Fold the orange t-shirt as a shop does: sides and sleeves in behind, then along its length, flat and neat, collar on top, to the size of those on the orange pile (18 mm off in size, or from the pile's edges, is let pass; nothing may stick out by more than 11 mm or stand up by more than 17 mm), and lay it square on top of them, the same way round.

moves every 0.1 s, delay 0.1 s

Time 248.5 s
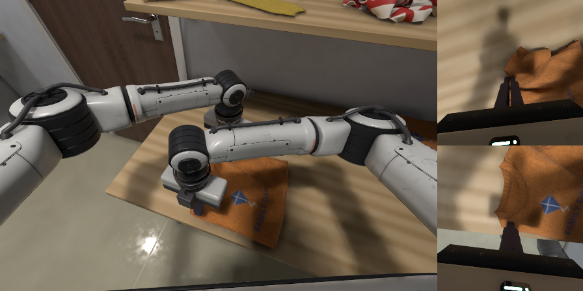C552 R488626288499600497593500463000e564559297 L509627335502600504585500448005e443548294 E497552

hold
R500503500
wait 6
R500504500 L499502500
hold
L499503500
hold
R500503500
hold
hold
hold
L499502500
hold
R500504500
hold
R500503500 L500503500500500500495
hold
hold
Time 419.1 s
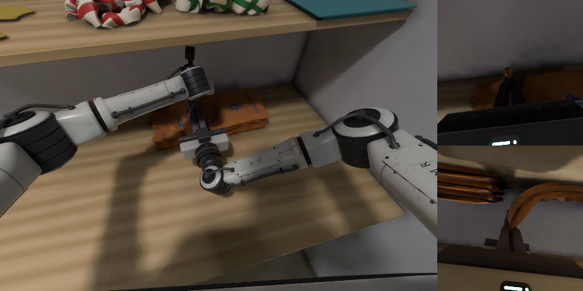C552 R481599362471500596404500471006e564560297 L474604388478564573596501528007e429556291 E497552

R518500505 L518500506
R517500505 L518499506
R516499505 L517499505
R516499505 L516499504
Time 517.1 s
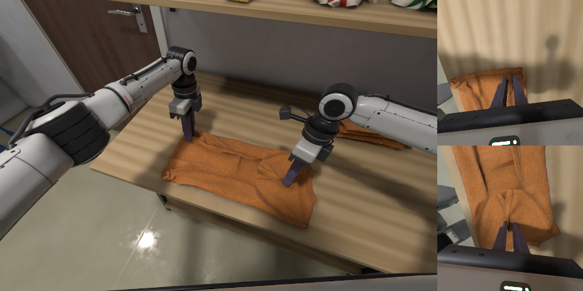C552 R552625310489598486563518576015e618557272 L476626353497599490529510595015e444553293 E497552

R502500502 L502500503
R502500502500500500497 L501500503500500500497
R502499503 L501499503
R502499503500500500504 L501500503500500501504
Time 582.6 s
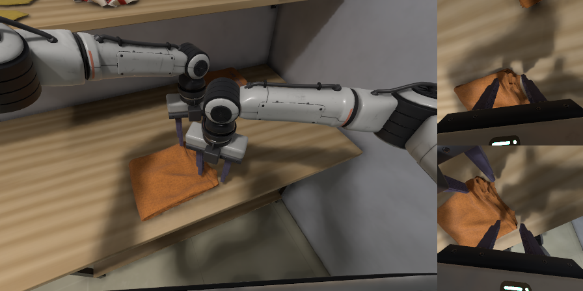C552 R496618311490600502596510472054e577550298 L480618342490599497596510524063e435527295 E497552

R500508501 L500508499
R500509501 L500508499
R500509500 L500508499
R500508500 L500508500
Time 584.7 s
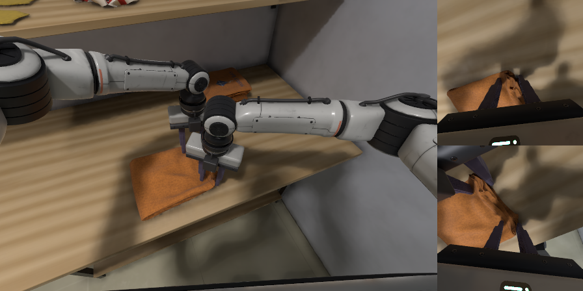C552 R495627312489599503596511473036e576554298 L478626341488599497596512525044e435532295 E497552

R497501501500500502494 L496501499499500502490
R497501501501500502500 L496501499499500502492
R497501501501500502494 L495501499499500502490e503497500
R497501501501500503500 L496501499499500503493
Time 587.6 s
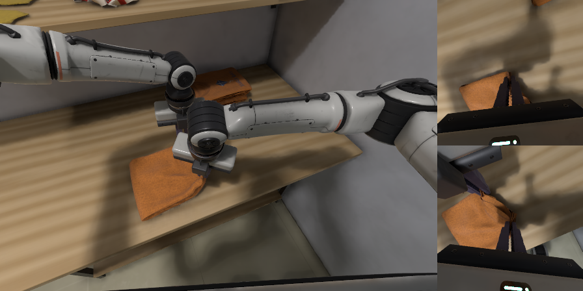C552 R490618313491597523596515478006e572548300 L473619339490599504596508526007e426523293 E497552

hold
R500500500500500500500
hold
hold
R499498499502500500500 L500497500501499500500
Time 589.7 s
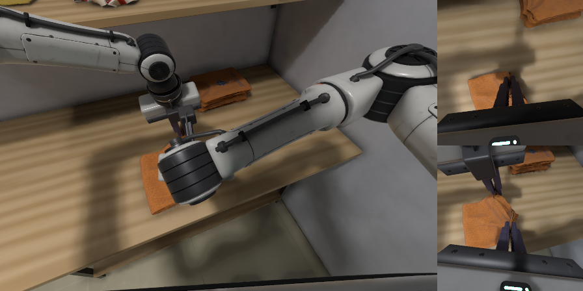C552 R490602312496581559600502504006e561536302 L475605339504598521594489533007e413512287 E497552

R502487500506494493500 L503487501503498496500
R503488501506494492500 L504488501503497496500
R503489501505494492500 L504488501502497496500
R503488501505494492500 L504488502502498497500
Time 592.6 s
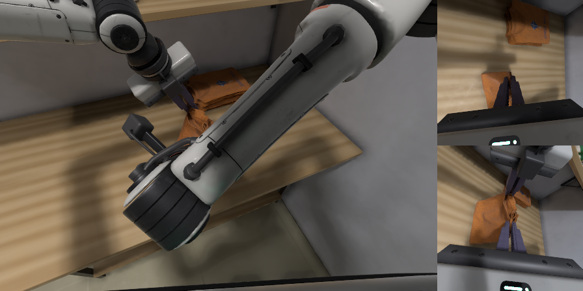C552 R497581315511559580578445529006e546504294 L484584344526589537580459543007e404507280 E497552

R508491506504499489500 L508491507504498491500
R508490507504499489500 L509491508504498490500e493502496
R507490507504499489500 L508490508505498489500
R508490508504499488500 L509489507506498489500
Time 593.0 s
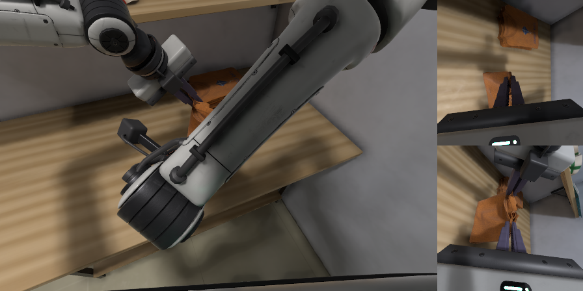C552 R501577318518552584567431528006e543498290 L487580346536583543573446543007e401508279 E497552

R508490508505500488500 L509490508506498489500
R509490509505500488500 L509490510507499488500
R509490510505499487500 L509490511508499487500
R508490511505499487500 L509490511508499486500
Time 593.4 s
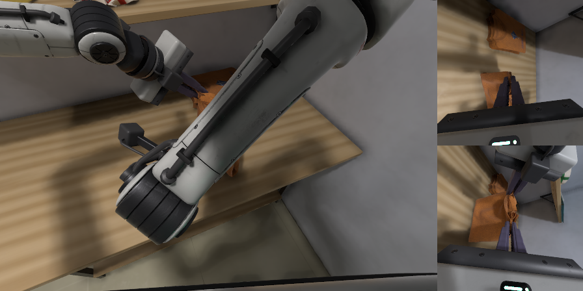C552 R504572322526542587554419523006e539496288 L491575350547572551561431539007e396511277 E497552

R509490511505499488500 L509490512509499486500
R509491512505499489500 L509491513509499486500
R508491513505499489500 L510491514509499485500
R508492515505500489500e497502500 L509491515510499486500
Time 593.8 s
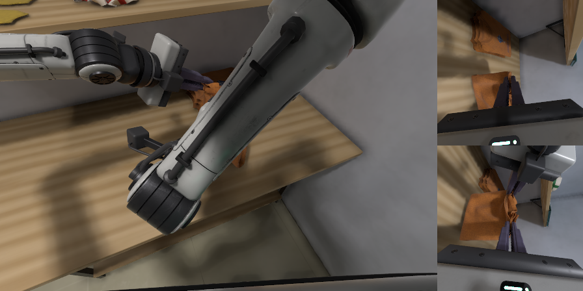C552 R508568327531530590537409517006e536494286 L495571355559554560545416530007e392520276 E497552

R508493515505500489500 L508492515510499486500
R508494515505499490500e499504503 L507493516509498487500
R507494516505499491500e501504504 L506493516509498488500
R506495518504499492500e503506505 L506494518509498489500
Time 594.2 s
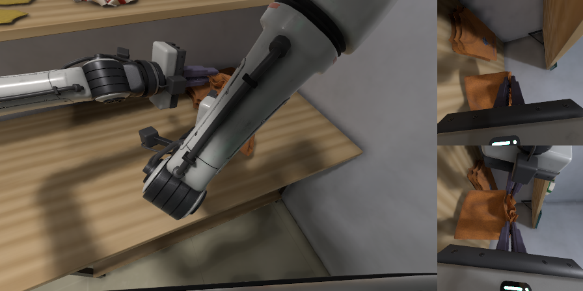C552 R512565333534518592522403511006e535496286 L499568362567532567526405519007e391538277 E497552

R505496520504499492500e502506504 L505496521509498489500
R504497520504499493500 L504496521508498490500
R503497519503499493500 L503497520507498491500
R502497513502499495500 L501498514505498493500
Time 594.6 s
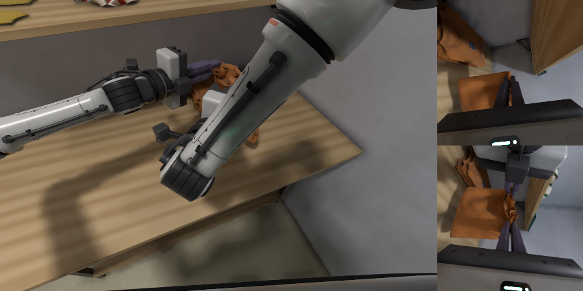C552 R514563342535508593510401505006e536498288 L501566370569513571511401508007e395556276 E497552

hold
R500500501
hold
R500500500
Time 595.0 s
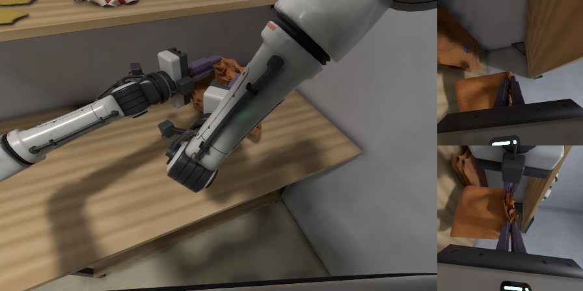C552 R515562345534505594506400503006e535498288 L501566374568506573505400503007e399563276 E497552

hold
hold
L501499500500500500500
R500500499
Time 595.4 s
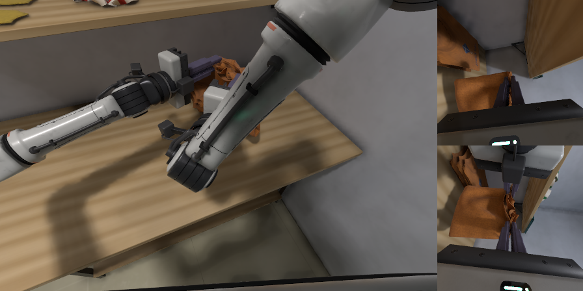C552 R515562345534505594506400503006e536498288 L502566374568506573505400504007e399563276 E497552

hold
hold
hold
hold
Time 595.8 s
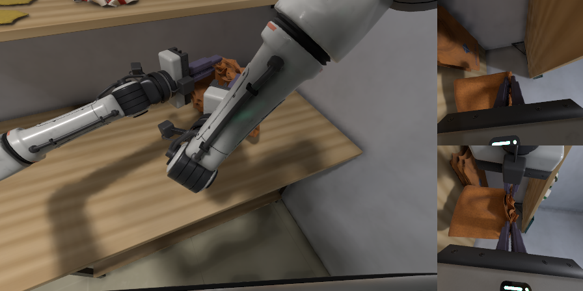C552 R515562345534505594506400503006e535498288 L502566374568507573506400504007e399563276 E497552

hold
hold
hold
hold
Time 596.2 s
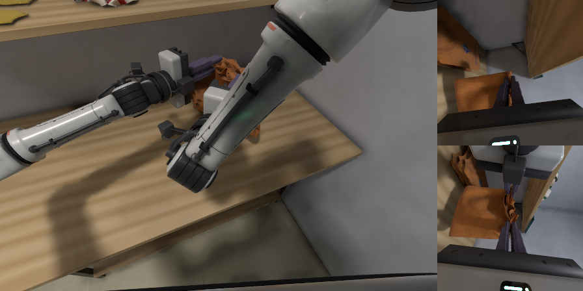C552 R515562345534505594506400503006e535498288 L502566374568507573506400504007e399563276 E497552

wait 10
Re503502502
Re510507508
R500500500e514512512
Re511510509
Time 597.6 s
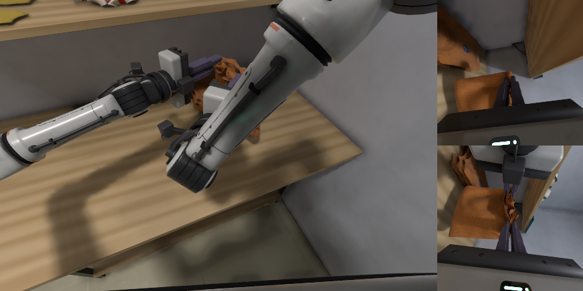C552 R515562345534505594506400503006e537500289 L502565374568507573506400504007e399563276 E497552

hold
hold
hold
hold
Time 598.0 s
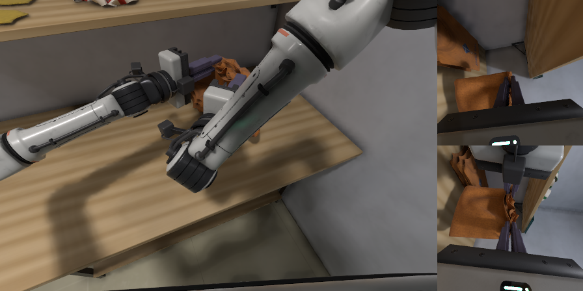C552 R515562345534505594506400503006e540502292 L502566374568507573506400504007e399563276 E497552

B503500499
B514500495
B530500489
B544499485
B551499482
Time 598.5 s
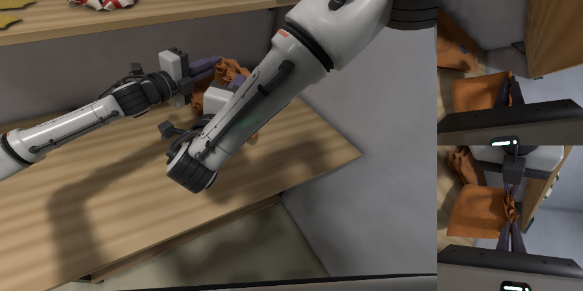C552 R515562345534505594506400503006e540502292 L502565374568506573506400503007e399563277 E497552

B551499482
B544500484
B531500489
B515500495
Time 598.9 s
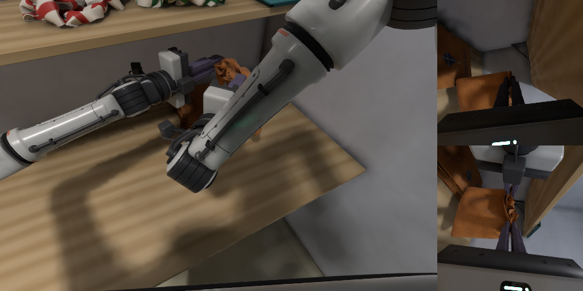C552 R515563345534505594506400503006e540502291 L502566374568507573506400504007e399563275 E497552

hold
hold
hold
hold
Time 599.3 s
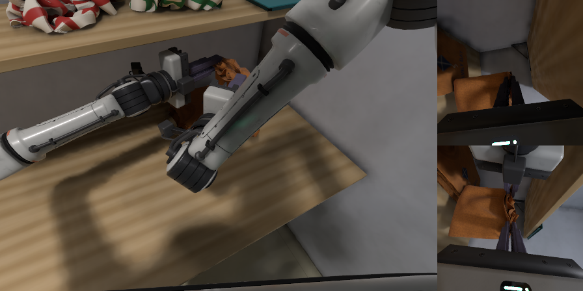C552 R515562345534505594506400503006e540502292 L502565374568507573506400504007e399563276 E497552

hold
hold
R500500502 L500500502
R500501505500501500500 L501500505
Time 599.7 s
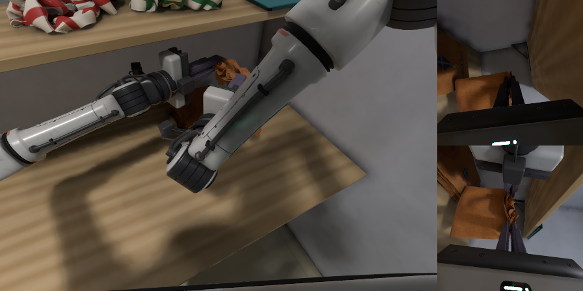C552 R515562345534505594506400503006e540502292 L502566374568507573506400504007e399563276 E497552

R500501508 L502500508
R500501509 L501500509
R500501510500499500500 L501500511500499500500
R499501512 L501500513500498500500
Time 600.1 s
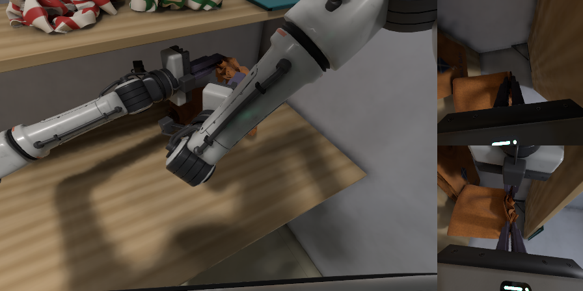C552 R515563348535505593506400503006e540503292 L502566377568507573506400504007e400562277 E497552

R500501513 L502500514
R500501514501499500500 L501501515501498499500
R499501516 L501500517
R499501517500499499500 L500500518500498499500
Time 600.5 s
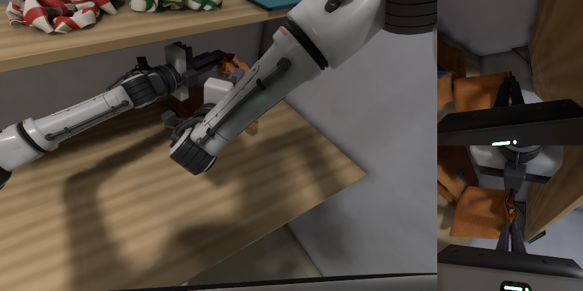C552 R514563354534505594506400503006e541504293 L503566383566506574505400504007e404562280 E497552

R499502518 L500500518500498500500
R499502519500499500500 L501499519500498500500
R499501519500499500500e509509506 L500499520500498499500
R499501519500498500500 L500500520501498499500
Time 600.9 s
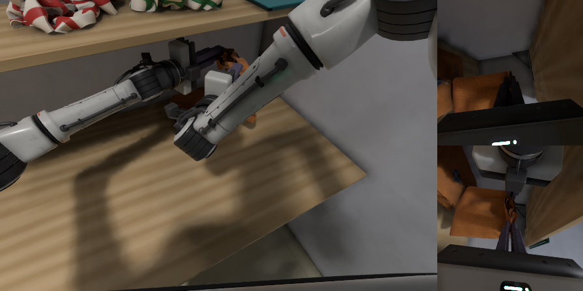C552 R514564362533505594505400503006e542506294 L503566391565506576505400504007e410560284 E497552

R499502519 L499501520501497500500
R499501520e507510505 L499500519
R499501519500499499500e511514507 L499499519500498500500
R499501518500498499500e511515507 L499499519500498499500
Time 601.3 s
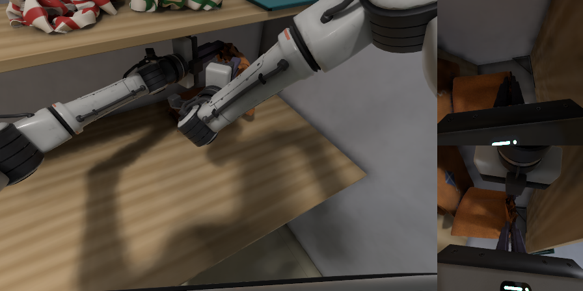C552 R514565371532505595505400503006e546510296 L503566400562505578505400503007e416558287 E497552

R499501517e510514506 L499500518500498499500
R499501517e510514505 L499500517500498500500
R499500516501499500500e508513504 L499500515500498500500
R499501514501498500500e506510503 L499500514
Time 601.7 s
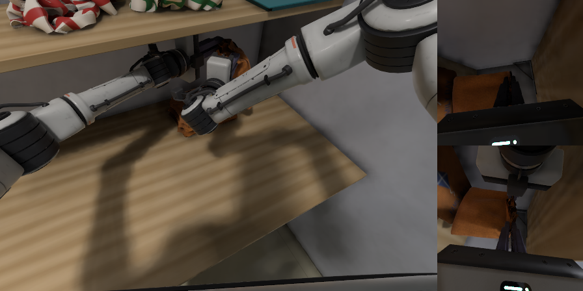C552 R513565378531505595505400503006e550516299 L503566408560505580504400504007e423555290 E497552

R499500512e505507502 L499500513501499499500
R499500510e505508502 L500500511
R500500508e504508502 L500500508500499500500
R500501506e503505501 L499499507500498500500
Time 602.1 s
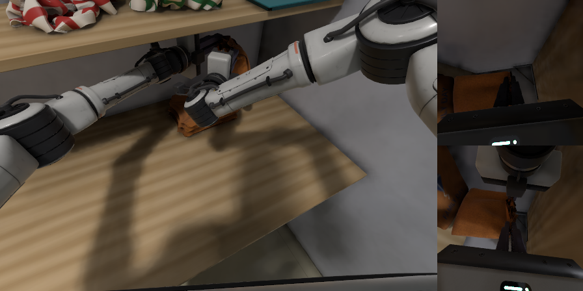C552 R513565384529504596505400503006e552520300 L502566414559505580504400503007e430553292 E497552

R500500504e501504501
hold
hold
hold
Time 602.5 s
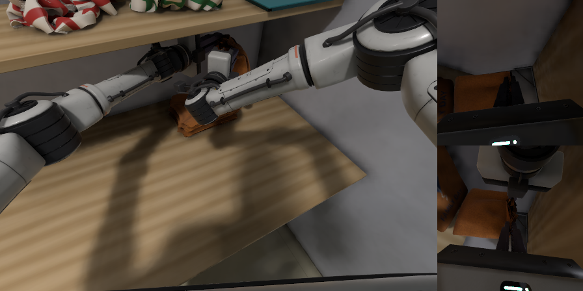C552 R513566386529504596505400503006e553523300 L502566416558505581504400503007e433552293 E497552

hold
hold
hold
hold
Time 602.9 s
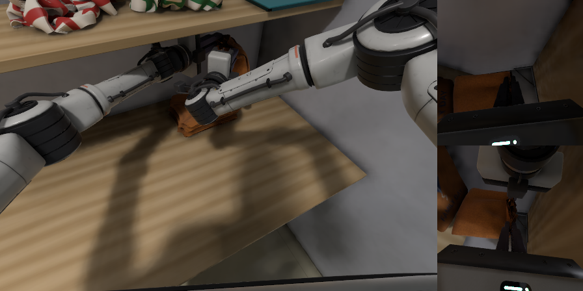C552 R513566386529504596505400503006e553523300 L502566416558505581504400503007e433553293 E497552

hold
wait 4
R500502500500499499500 L500502500
R499505499 L500505500500501500500
R499507499 L500507500
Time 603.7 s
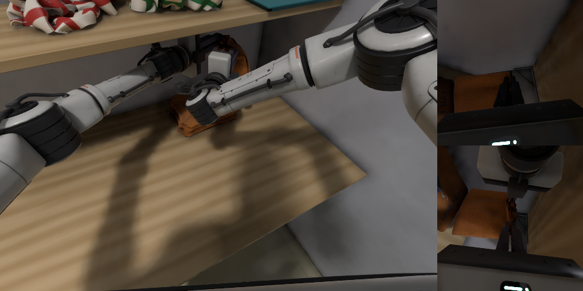C552 R513566386528504596504400503006e553523300 L502567416558505581504400503007e433553293 E497552

R499506499 L499506500
R499506499 L499506499
R498507499 L498506499
R497507499 L497507499
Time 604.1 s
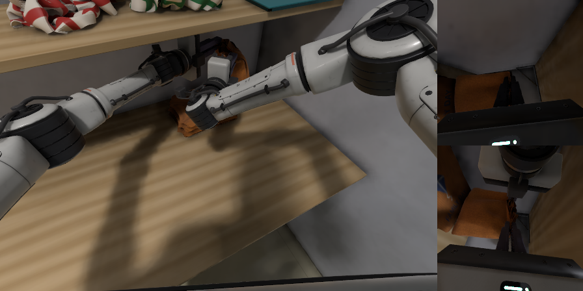C552 R512569385528504596504400503006e552525300 L502570415559505581504400503007e434554292 E497552

R496507498 L495507498
R494506496499500500500 L493505496
R491505495 L491504495499501500500
R487505493498499500500 L487504493
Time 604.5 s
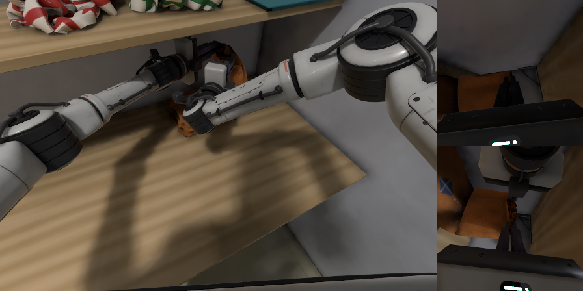C552 R510572384528504596504400503006e551527300 L500573414559506581504400504007e431556291 E497552

R485505492497499500500 L484504492498501501500
R484505491497499500500 L483505491497501501500
R484506491497499500500 L483506491497501501500
R484507492497499501500e490502498 L484507491498502502500
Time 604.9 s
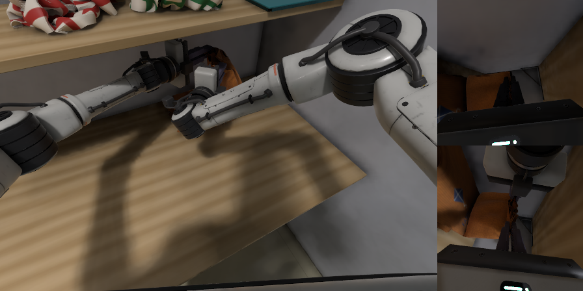C552 R503575380527508596504400508006e547528300 L493575411560510580506400507007e422555290 E497552

R484508492496499501500e488502498 L485507492498502502500
R485510492496500500500e488503497 L485509492497501502500
R485510492496500500500e490505497 L484510491497501502500
R485511492496499501500e493511499 L484510492497501502500
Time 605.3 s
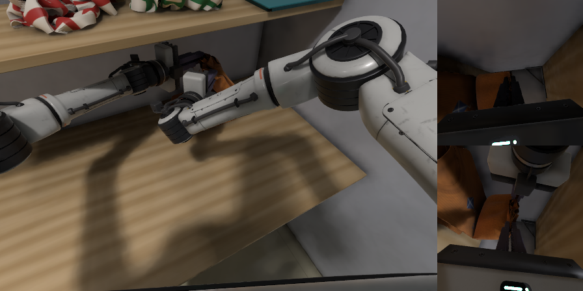C552 R497578377526514595505401513006e542529299 L486578407561515578510401511007e414552288 E497552

R486510492496499501500e496514500 L486510492497501502500
R488510493496499501500 L488510493496501502500
R489511494496499501500 L488511494496501502500
R489511494496499500500 L489510495497500502500
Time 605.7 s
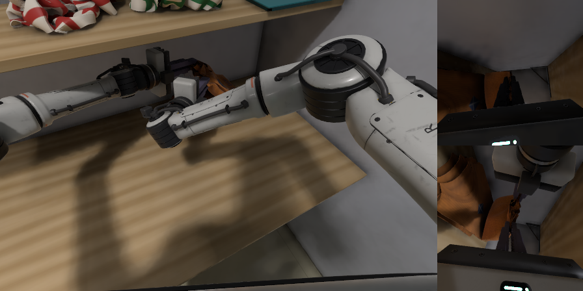C552 R491583374525520595507402519006e540534298 L480583404561520576513402516007e408550286 E497552

R490510495496499500500 L490510495497500503500
R491509496496499501500 L491509495496500503500
R492509496496499501500 L491509495496500502500
R493510496496499500500 L492509496497500502500
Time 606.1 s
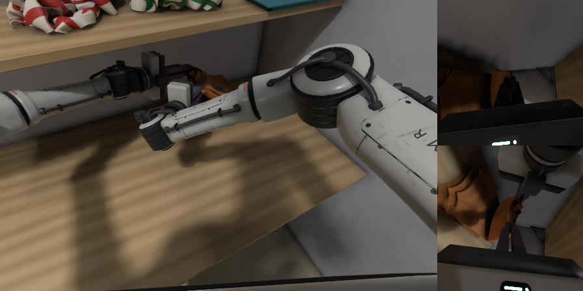C552 R487587372524526594507404525006e537536298 L475587401560527575517404521007e405546285 E497552

R493509496496499500500 L493509497497501502500
R494507497496499501500 L495508497497501502500
R496506498497499501500 L496506497498500502500
R498504499
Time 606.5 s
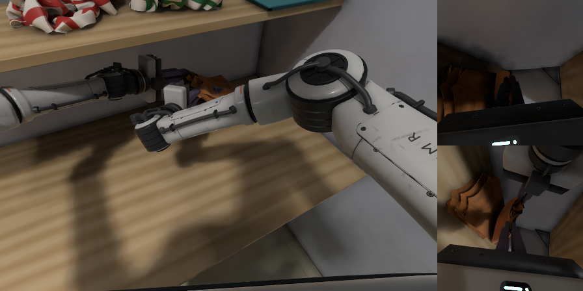C552 R484591370522532592507405531006e536537297 L472591400560531574520405524007e404544285 E497552

L499502500
L500501500499500500500
hold
hold
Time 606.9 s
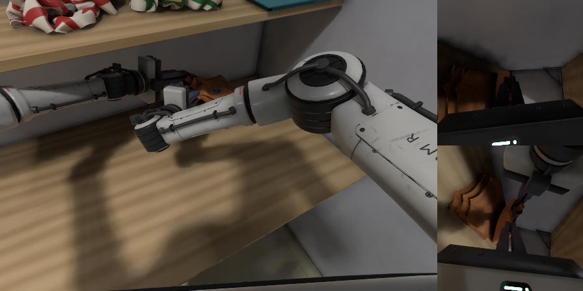C552 R483591370522532592507405531006e536538297 L472592400560532574520405525007e404543285 E497552

hold
hold
hold
L501499499
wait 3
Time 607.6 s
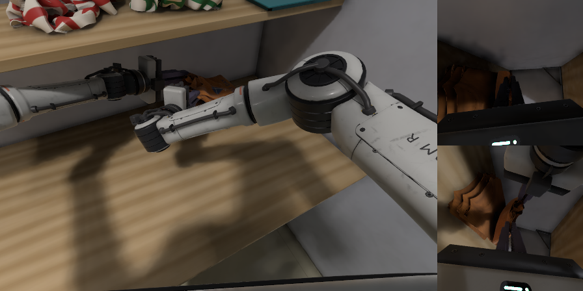C552 R483591370522532592507405531006e536538297 L472591399560533573520405526007e404543285 E497552

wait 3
Le499504499
hold
Le498509498
hold
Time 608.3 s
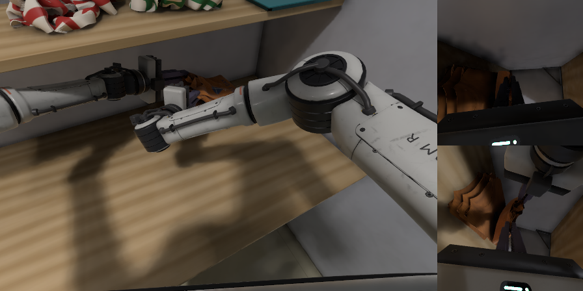C552 R483591370522532592507405531006e536538297 L472591399560533573520405525007e404544285 E497552

Le498509497
hold
Le499510497
hold
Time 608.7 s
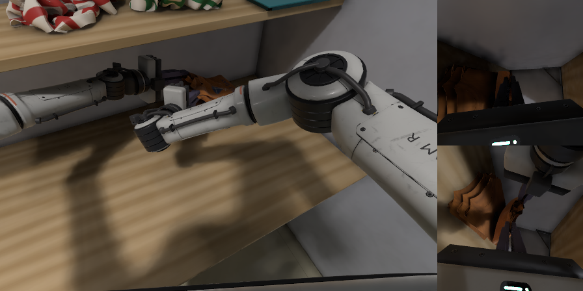C552 R483591370522532592507405531006e536538297 L472591399560533573520405525007e403547284 E497552

Le500511498
Le500513497
Le500513496
Le501512497
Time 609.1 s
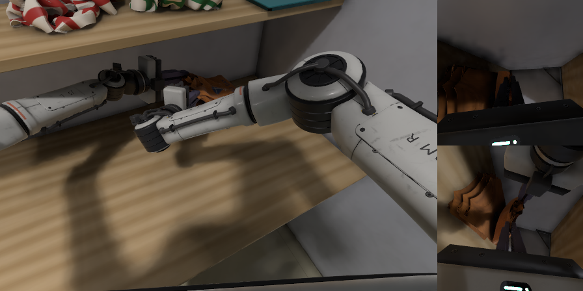C552 R483592370522532592507405531006e536538297 L472591399559533573520405526007e403552283 E497552

Le502513497
Le503515497
Le504517496
Le504515496
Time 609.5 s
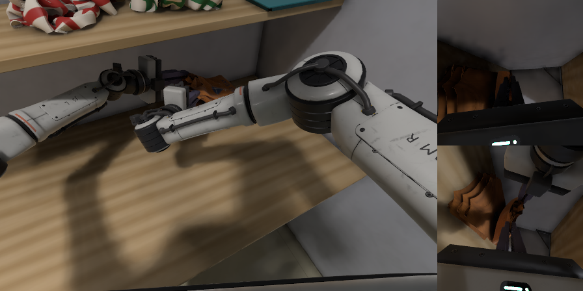C552 R483592370522532592507405531006e536538297 L472592399560533573520406526007e403558281 E497552

hold
hold
hold
R499502499499501500500 L499502500500500501500
R497505498497501500500 L497504499499500502500
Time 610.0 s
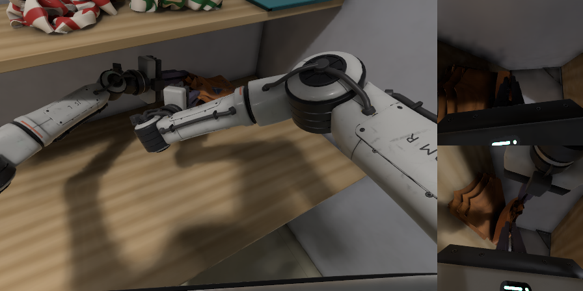C552 R483592370522532592507405531006e536538297 L472592399559533573520405526007e404562280 E497552

R496507497497500501500 L495506498498500502500
R495508497497500501500 L494508497497500502500
R495510497496500501500 L494510497497500503500
R494510497495500501500 L493511497496500503500
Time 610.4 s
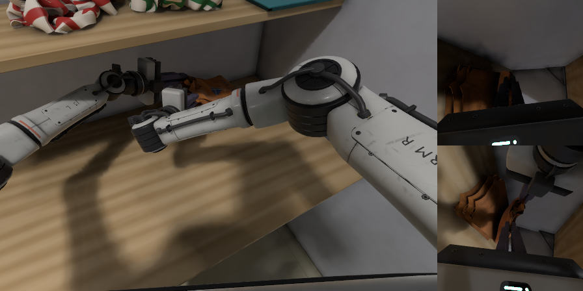C552 R482594369522536590509407535006e535539297 L470594398559536573523407528007e403561280 E497552

R494511496495500501500 L493512497496501503500
R493513496495499501500 L493512497496501503500
R494514497495499501500 L494513497495500503500
R495513497495500502500 L494513497495500504500
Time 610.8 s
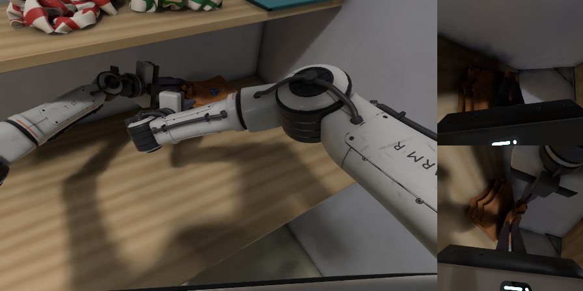C552 R479600367521543588510410542006e533542296 L468599397558543570527410533007e403560280 E497552

R495513497495500502500 L495513497496501504500
R495512497495499501500 L496513497496501503500
R495511498495499501500 L496512498496500503500
R496510498496500501500 L496510498497500503500
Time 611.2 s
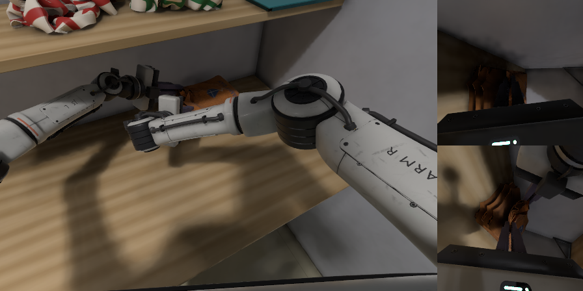C552 R477605366520550584511413549006e532544295 L465605396556550567532413538007e404559281 E497552

R497508498497500501500 L497508498498501502500
R498506498e497499499 L498507499498501502500
R499504500499500500500 L499504500
R500501500
